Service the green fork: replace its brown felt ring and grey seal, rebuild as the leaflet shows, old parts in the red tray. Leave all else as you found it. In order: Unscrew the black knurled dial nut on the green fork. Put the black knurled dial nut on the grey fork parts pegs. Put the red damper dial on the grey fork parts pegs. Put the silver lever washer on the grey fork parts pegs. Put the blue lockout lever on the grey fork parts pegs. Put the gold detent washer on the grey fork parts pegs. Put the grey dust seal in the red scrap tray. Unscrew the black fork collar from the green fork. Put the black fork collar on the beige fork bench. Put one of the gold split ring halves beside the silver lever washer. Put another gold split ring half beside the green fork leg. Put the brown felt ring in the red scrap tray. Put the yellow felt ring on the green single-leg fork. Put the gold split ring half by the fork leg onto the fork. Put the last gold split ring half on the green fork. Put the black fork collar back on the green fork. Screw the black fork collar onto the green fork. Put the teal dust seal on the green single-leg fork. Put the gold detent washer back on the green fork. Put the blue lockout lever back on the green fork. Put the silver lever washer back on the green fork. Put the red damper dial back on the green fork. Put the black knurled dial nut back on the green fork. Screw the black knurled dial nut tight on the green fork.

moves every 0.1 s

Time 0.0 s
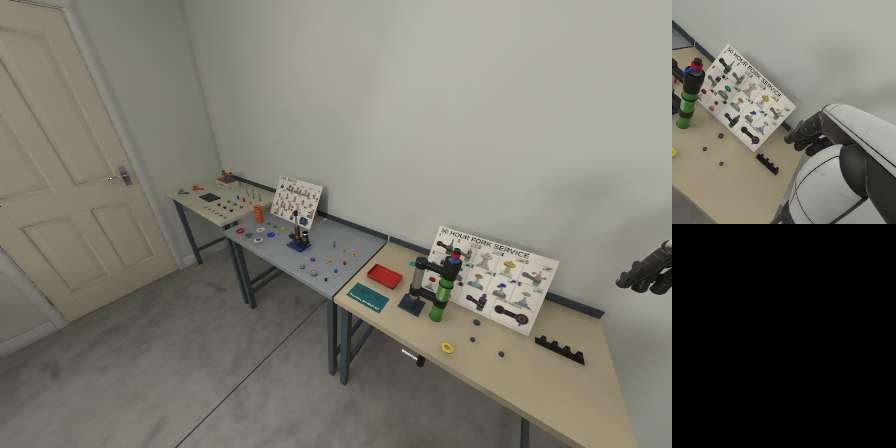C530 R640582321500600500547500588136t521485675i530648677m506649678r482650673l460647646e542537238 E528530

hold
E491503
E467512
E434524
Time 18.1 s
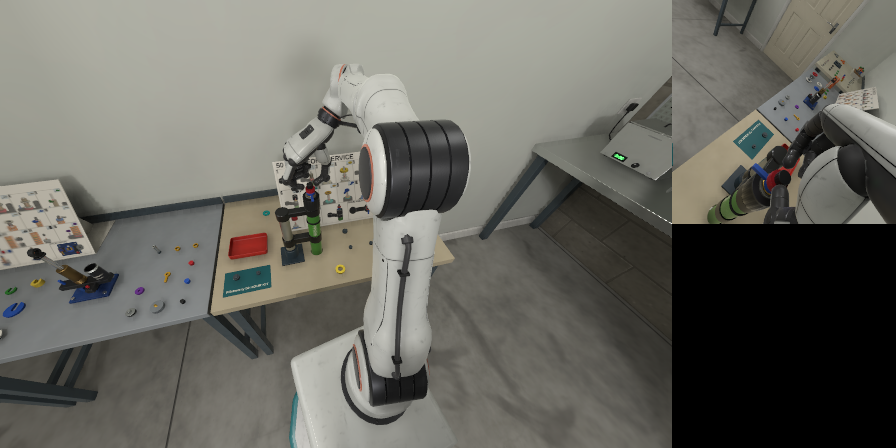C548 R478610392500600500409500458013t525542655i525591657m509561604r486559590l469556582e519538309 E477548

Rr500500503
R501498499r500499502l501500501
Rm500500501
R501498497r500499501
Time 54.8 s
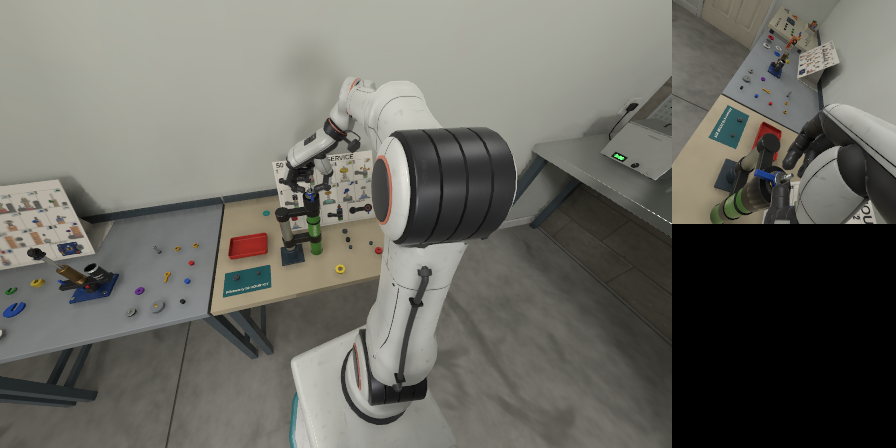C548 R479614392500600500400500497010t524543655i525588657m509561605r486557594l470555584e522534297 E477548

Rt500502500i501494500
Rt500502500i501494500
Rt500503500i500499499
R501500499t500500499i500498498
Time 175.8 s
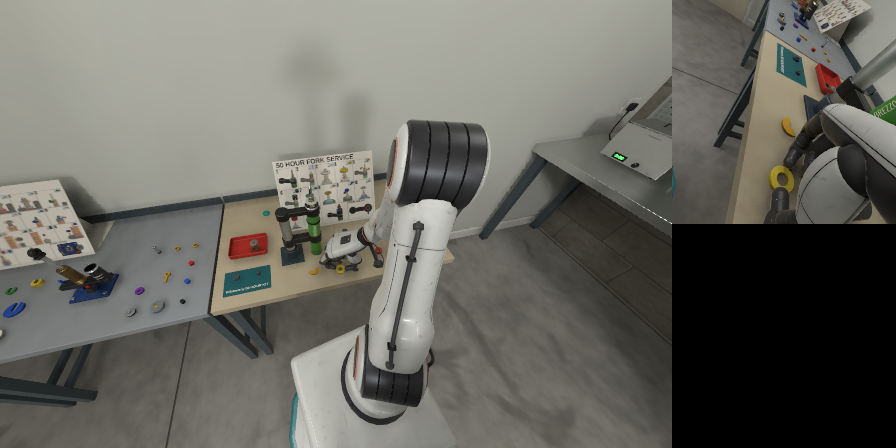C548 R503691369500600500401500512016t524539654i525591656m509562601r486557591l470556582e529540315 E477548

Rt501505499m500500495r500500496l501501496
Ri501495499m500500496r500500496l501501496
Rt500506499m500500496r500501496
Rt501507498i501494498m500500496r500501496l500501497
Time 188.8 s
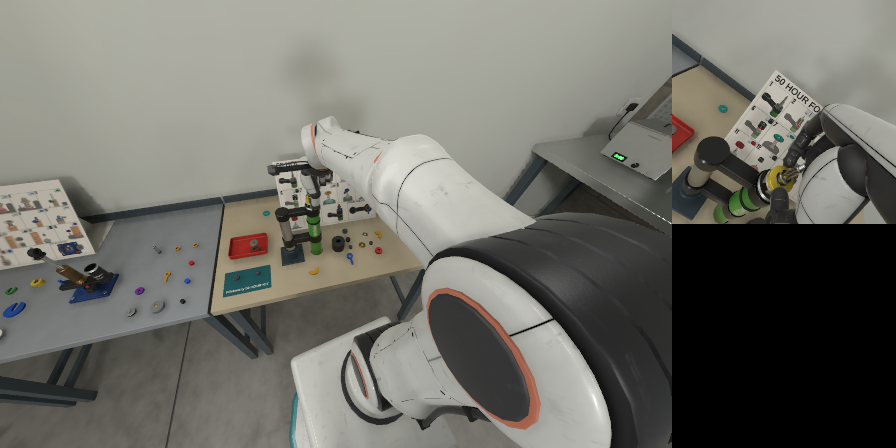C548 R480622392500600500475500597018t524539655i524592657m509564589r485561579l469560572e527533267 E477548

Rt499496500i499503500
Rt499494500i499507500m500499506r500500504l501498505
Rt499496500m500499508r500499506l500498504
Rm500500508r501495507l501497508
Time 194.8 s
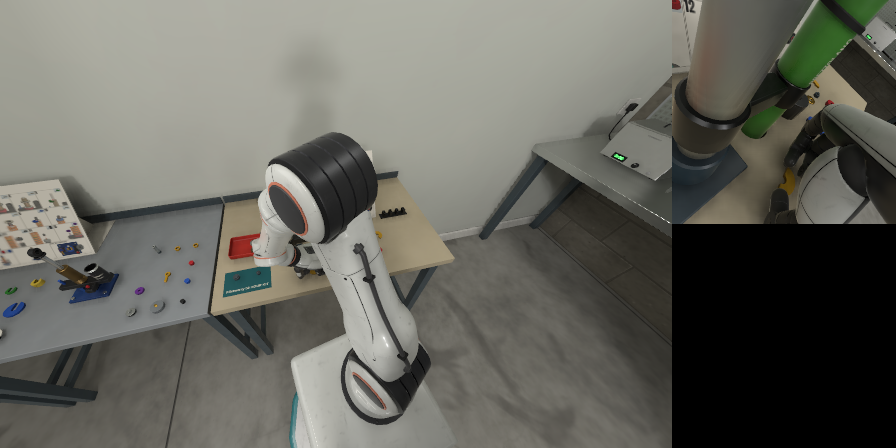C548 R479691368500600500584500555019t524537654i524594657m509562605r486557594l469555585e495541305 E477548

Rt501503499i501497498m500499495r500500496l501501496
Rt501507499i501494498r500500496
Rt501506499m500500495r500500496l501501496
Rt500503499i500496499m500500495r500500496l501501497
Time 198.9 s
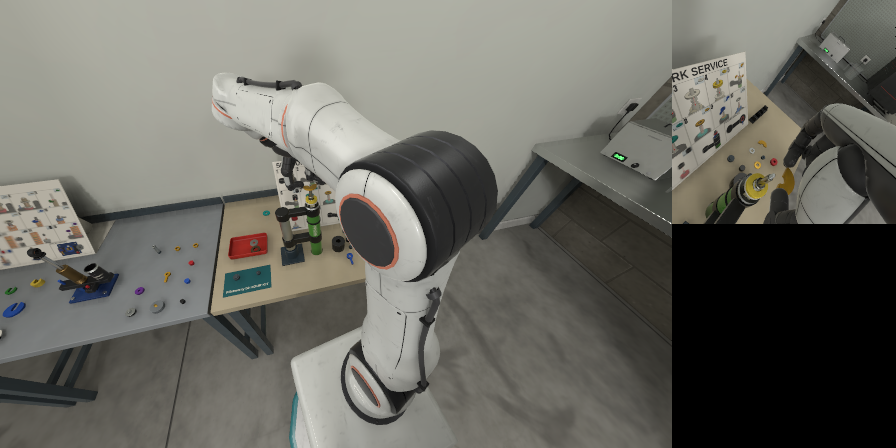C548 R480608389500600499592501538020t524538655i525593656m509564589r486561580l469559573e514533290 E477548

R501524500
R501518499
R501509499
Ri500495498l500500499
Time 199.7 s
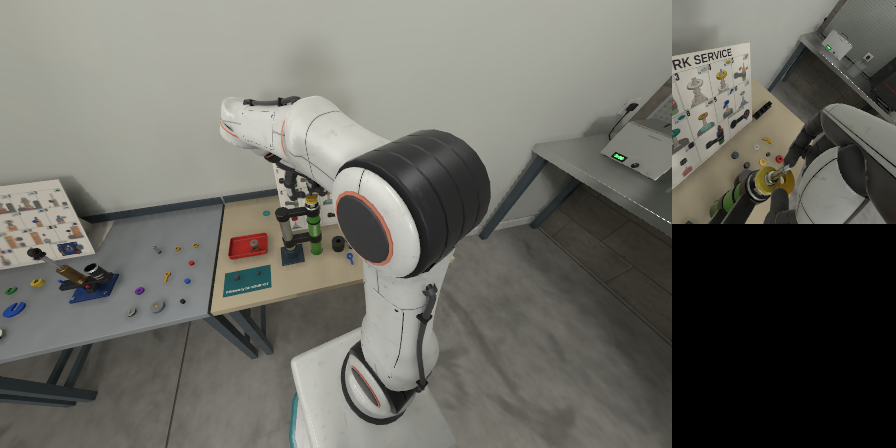C548 R480616389500600500592500539019t524538655i524594657m509563591r486561580l469559573e514533291 E477548

R501506501t500503499i501496499r500499503
R501507500
R501506500m500500502r500499501l501500501
R501504500
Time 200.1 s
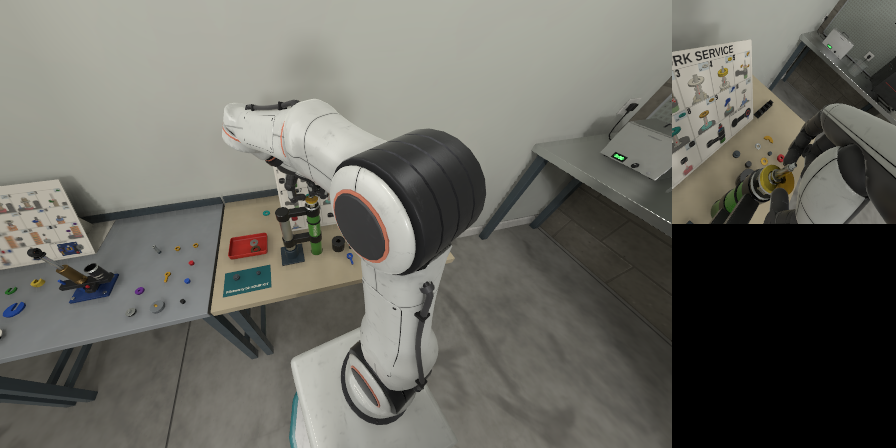C548 R480619389500600500592500539019t524538655i524593657m509563594r486560584l469558575e513534291 E477548

R501504499
hold
hold
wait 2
R501500500
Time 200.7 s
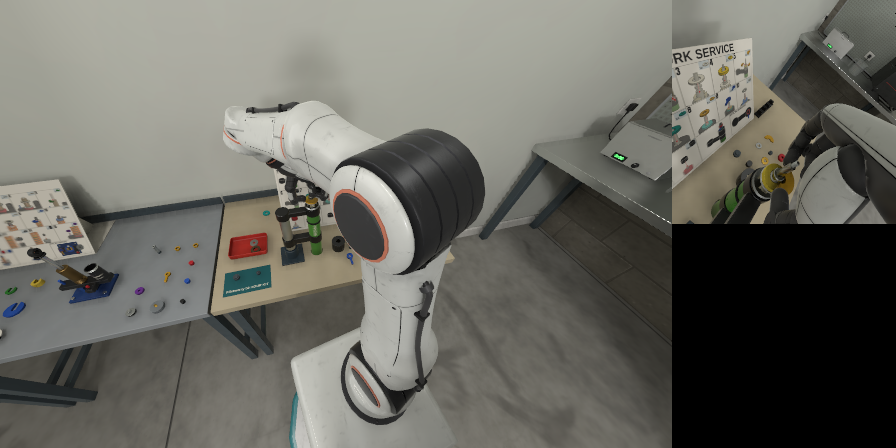C548 R480620389500600500592500538019t524538655i524593657m509563595r486559584l469558576e513534291 E477548

hold
R501500501
R501500502
R500500502
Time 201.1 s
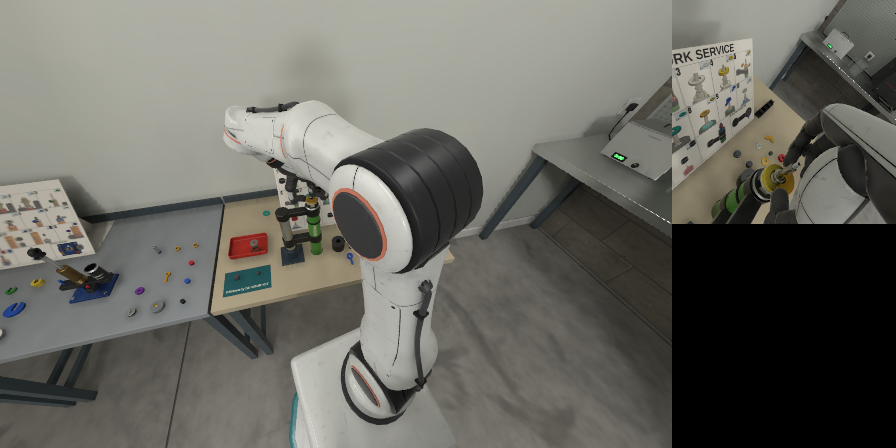C548 R480620390500600500592500538019t524538655i524593657m509563595r486559584l469558576e513534292 E477548

R500500502t500504499i500496498
R500500502t500505499i500495498m500500498r499501499
R500500502i501495498m500500497r499501498l500501498
R500500502t501506498i501494498m500501496r500501497
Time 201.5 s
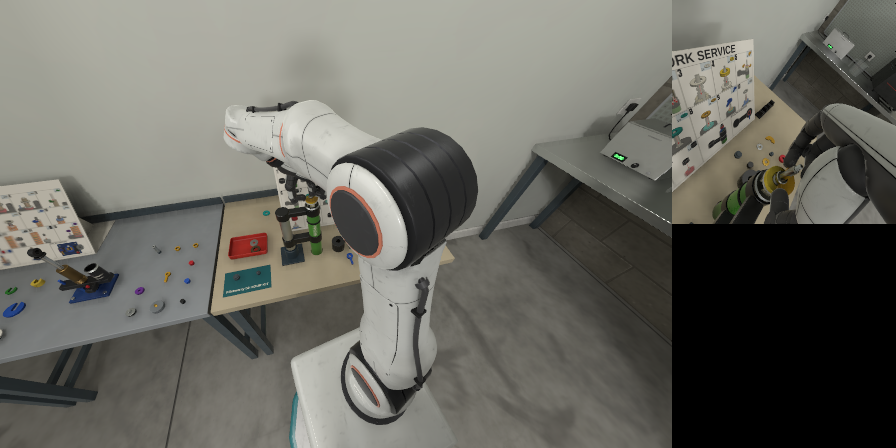C548 R480620391500600500592500538019t524538655i524593657m509563593r485560583l469558575e512534293 E477548

R500500502t501507498m500501497r500501497l500501498
Ri501493497m500501498l500500498
Rr500501498
Rm500500499l501500499
hold
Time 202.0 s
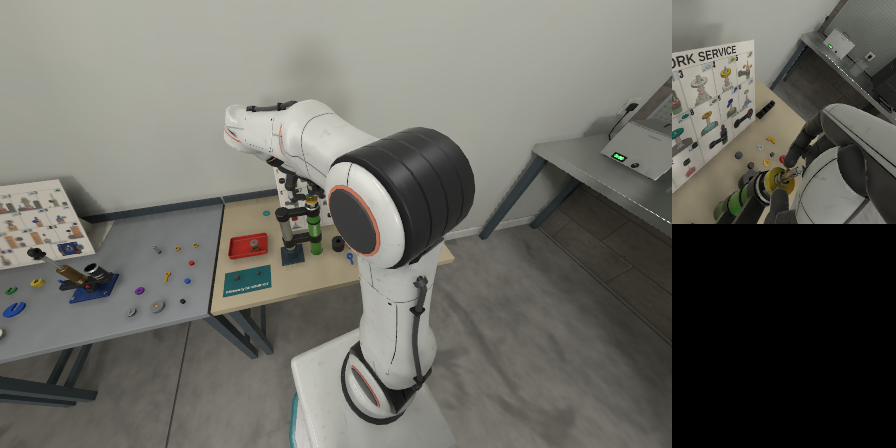C548 R480620391500600500592500538020t524538655i524593657m509564589r486561579l469559572e512534293 E477548

Rt501506498i501495498
R501499500t500502499i500498499l500500501
Rt500499500i500501500m500500501
Rt500498500
Rt500497500i500503500
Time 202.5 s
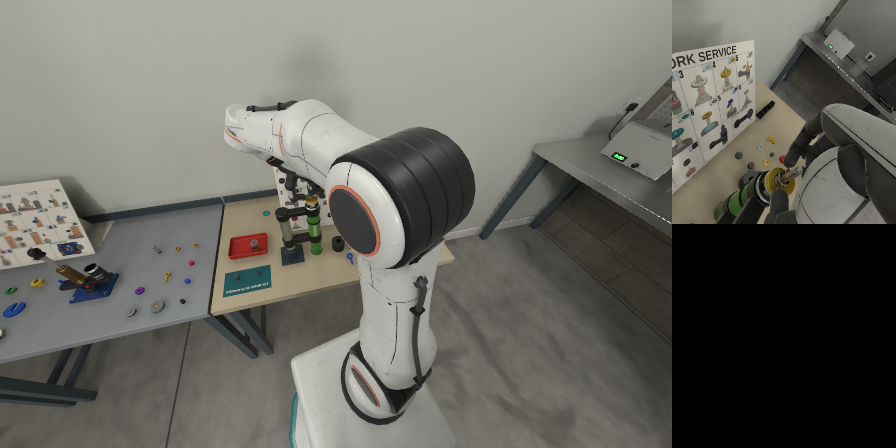C548 R480620391500600500592500539021t524537655i524594657m509564590r486561579l468559573e512534293 E477548

Rt499495500i499507500m500499506r500498505l501498503
Rt499497500m500499508l500499505
Rt500499500i500503500m500500509r500497509l501498507
Rm500499508l501499503
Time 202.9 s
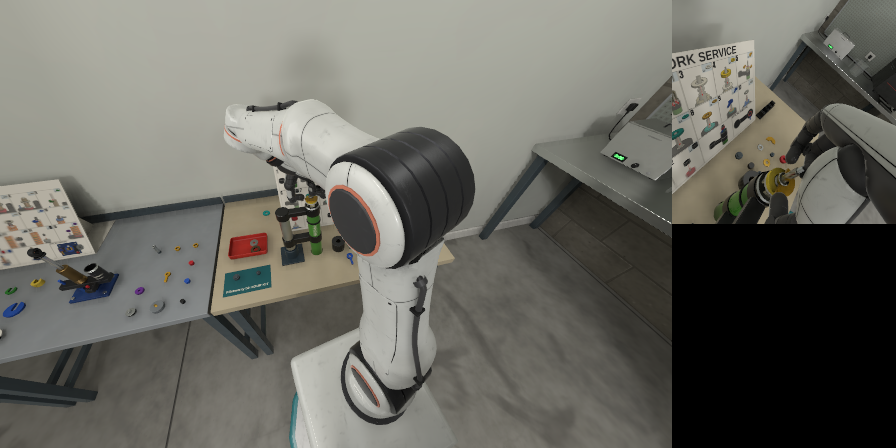C548 R480620391500600500592500538027t523533655i523600657m509563598r486558586l469557578e512534293 E477548

Rm500499506r500501505l501500502
Rm500499504r500500503l500500502
Rr500500503
R501498499l500500502
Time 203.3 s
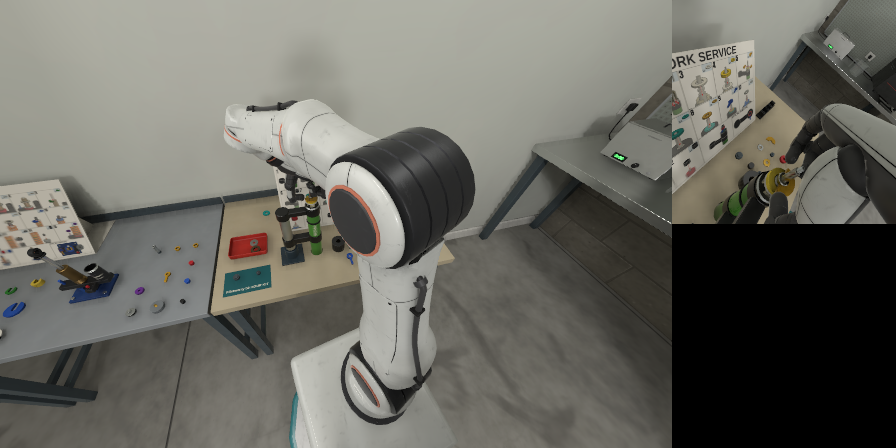C548 R480620391500600500592500538026t523533655i524600657m509562605r486558592l469557581e512534293 E477548

R501491499r500499502l501500502
R501482500
R501469500l501499502
R502459500
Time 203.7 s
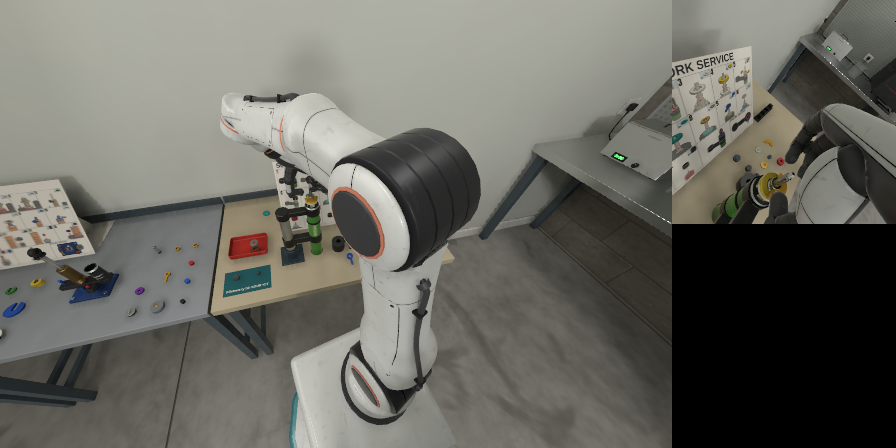C548 R480613391500600500592500539026t523533655i524600657m509562605r486557594l470556584e513534292 E477548

R511463502500496500500
R522475506500491500500
R534491510500487500500
R540506511500485500500
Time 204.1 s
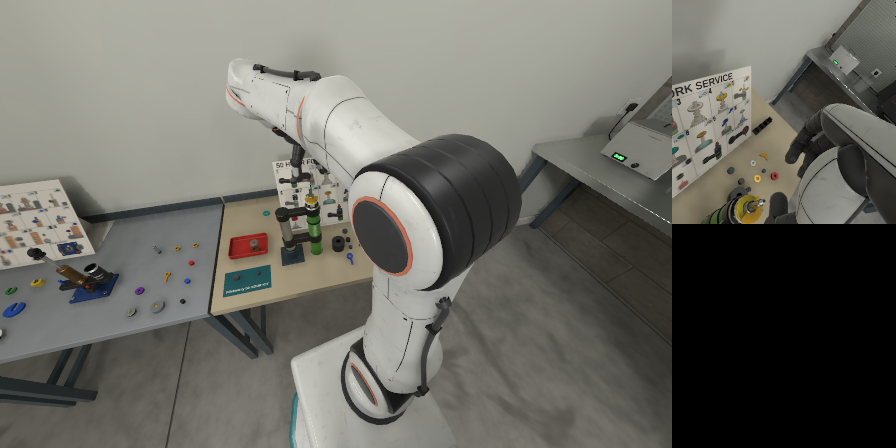C548 R488602394499600500587501549026t523533655i524600657m509562605r486557594l470556584e518533287 E477548

R540519511501483499500
R535528510501482499500
R528532508501482500500
R524534506502482500500
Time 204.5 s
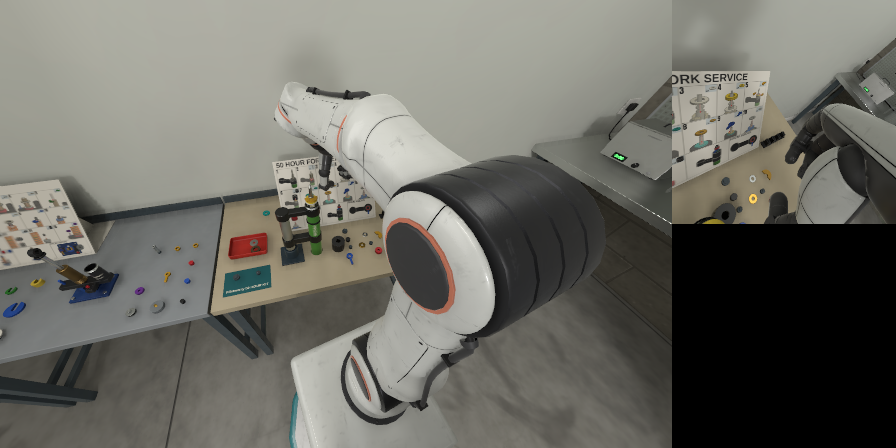C548 R503613399500600498571501571026t523533655i524600657m509562605r486557594l470556584e523532279 E477548

R523534505502482500500
R522533505502482500500
R521532506502482500500
R520533505502482500500
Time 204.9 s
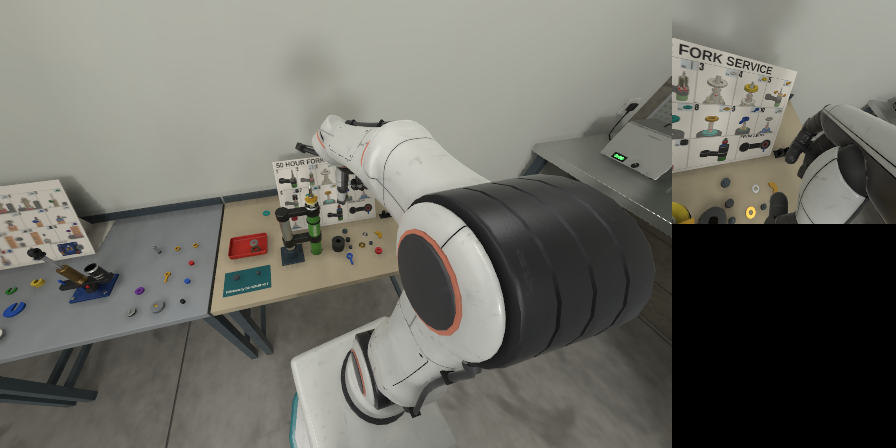C548 R512627402500600499548501588026t523533655i524600657m509562605r486557594l470556584e524532275 E477548

R520533505501482500500
R520532505501482500500
R519530505502483500500
R518527504502485501500
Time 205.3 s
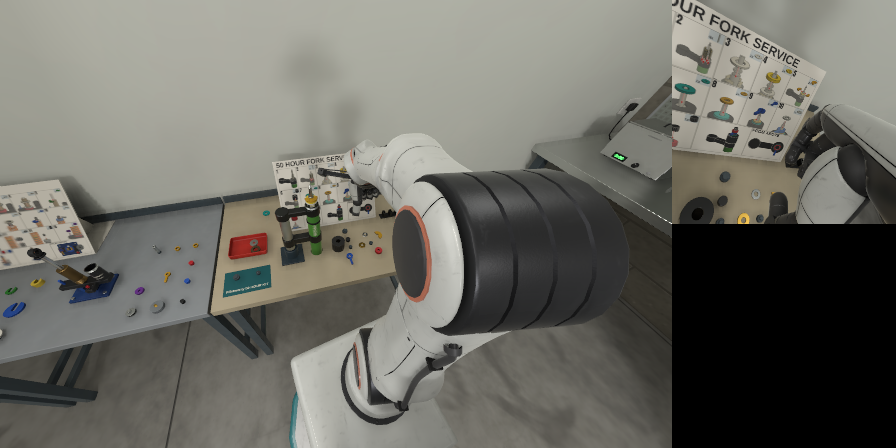C548 R520641404500600499522501598026t523533655i524600657m509562605r486557594l470556584e523532278 E477548

R516524504501487501500
R514520504501489500500
R512519503501491500500
R512518502501491500500
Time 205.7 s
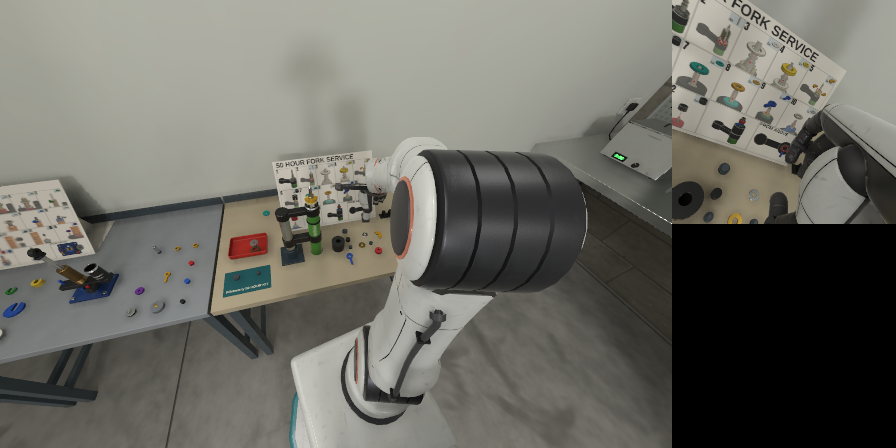C548 R526651406500600499504501600026t523533655i524600657m509562605r486557594l470556584e524532285 E477548

R512518502501491500500
R512517503501492500500
R511517503501492500500
R511517502500491500500
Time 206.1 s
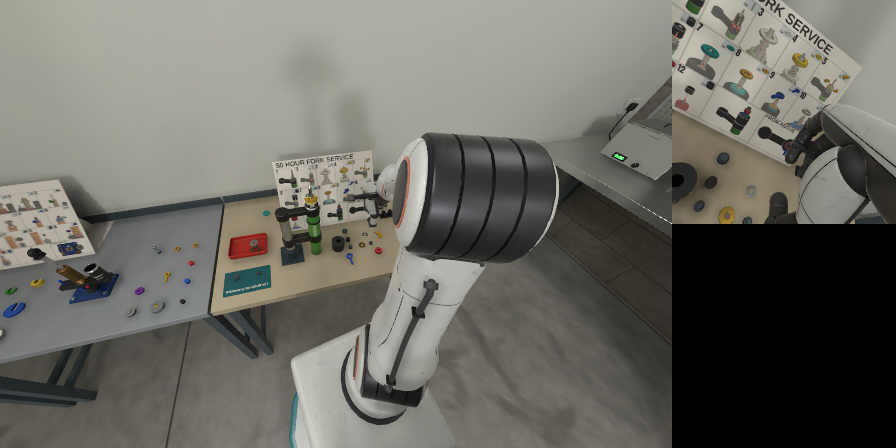C548 R531658407500600500491500600026t523533655i524600657m509562605r486557594l470556584e526533293 E477548

R512519503500490500500
R514522504501489500500
R516525505501488500500
R518530505501487500500
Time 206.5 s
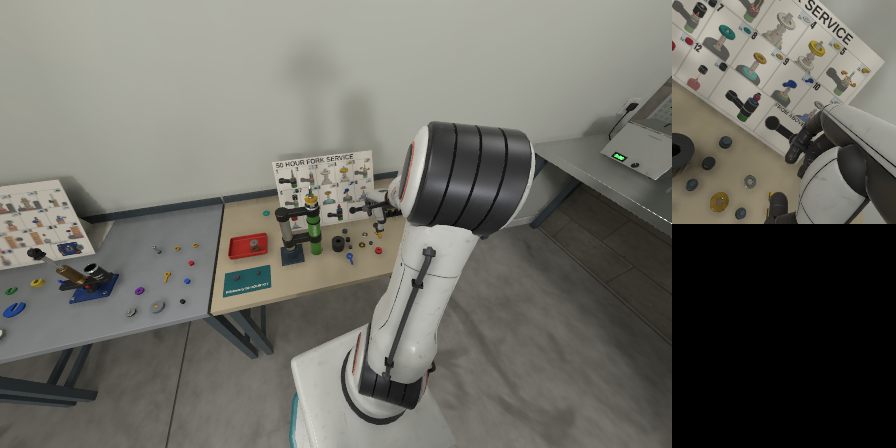C548 R537668409500600499474501597026t523533655i524600657m509562605r486557594l470556584e530536303 E477548

R520539506500486500500
R518542505500486500500
R512535503501490500500
R505522500501495500500
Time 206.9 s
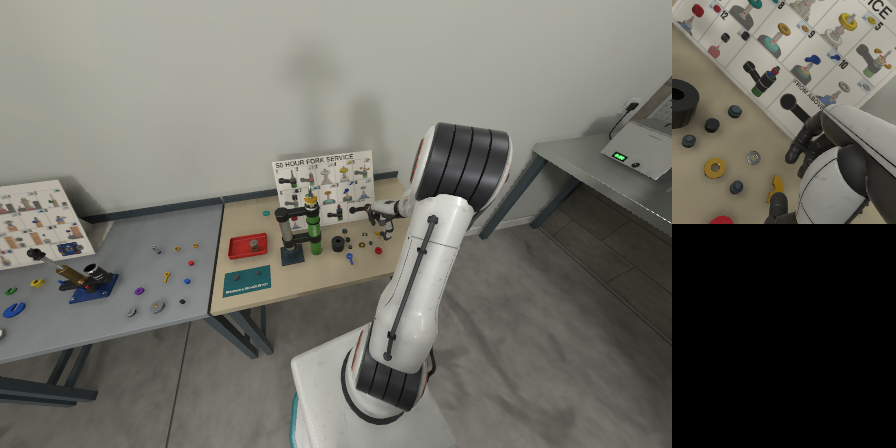C548 R544685411500600499456501590026t523533655i524600657m509562605r486557594l470556584e539544319 E477548

R501509499
hold
hold
hold
